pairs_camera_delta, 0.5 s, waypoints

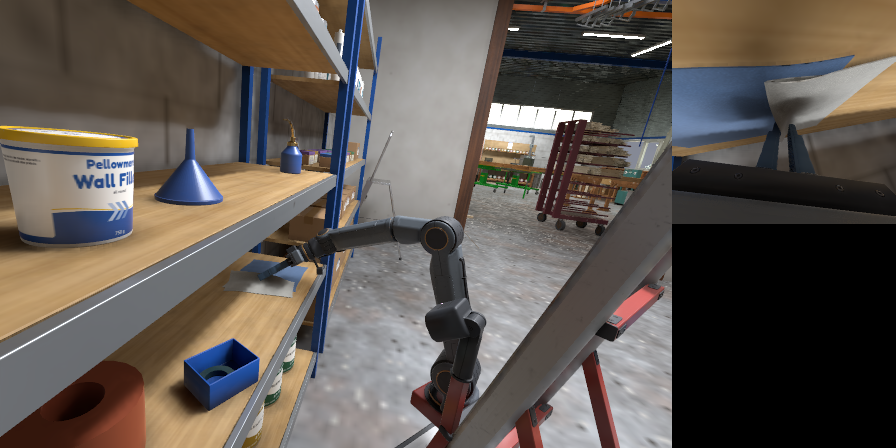R -270 193 1193, -88 47 -3, -1 -8 -100, 14. Camera 533, 11 -96 -25

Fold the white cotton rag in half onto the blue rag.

position x=+0 y=+0 z=+0 rotation rx=+0.0 ry=+0.0 rz=+0.1 grip=-14
